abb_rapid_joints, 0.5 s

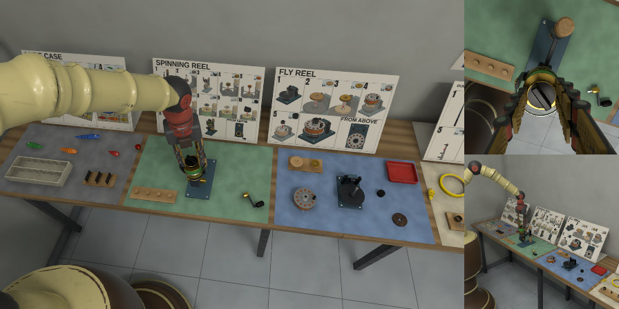R joints 46 13 23 95 1 49 129, 418 -404 205, 0 0 -100, 8 -100 0, 40. Torso joints 158. Base. Camera -58 -470 932, 54 -7 -84, -17 -99 -2
MoveAbsJ [46.4,12.8,23.2,94.5,0.5,49.2,128.7], vmax, fine, tool0;
g_MoveTo 39.8;
Set_torso [157.9];
Set_base [0.0,0.0,0.0];

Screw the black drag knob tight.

MoveAbsJ [46.3,12.3,23.3,94.7,0.1,49.1,152.7], vmax, fine, tool0;
g_MoveTo 54.8;
